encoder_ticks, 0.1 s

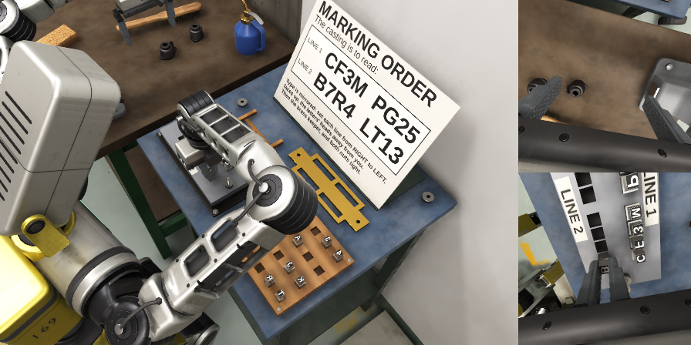R joints 122 17 -111 106 -62 74 2, 370 -23 53, -1 0 -100, 97 -24 0, 12. L joints 122 43 -109 66 -70 102 -82, 518 323 164, 0 0 -100, -97 23 0, 110. Torso joints 355. Base. Camera 52 -487 912, 38 37 -85, 67 -74 -2
3434,2244,788,3251,1341,2885,2075,12,3430,2532,813,2798,1247,3212,1118,110,355,0,0,2048

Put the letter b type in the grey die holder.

3429,2242,784,3255,1333,2878,2080,0,3430,2532,813,2798,1247,3212,1118,110,355,0,0,2048
